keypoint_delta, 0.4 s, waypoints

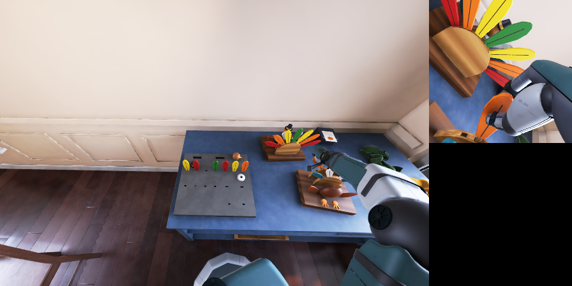R 541 639 414, 40 92 5, 10 -10 99, 2, tips 15 37 124, 21 53 126, 4 54 125. Base. Head 70 50. Camera 855, 0 77 64, 100 0 0

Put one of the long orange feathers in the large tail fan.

R504505500501499505500499496t501510496i499493497m500497499 B500500500
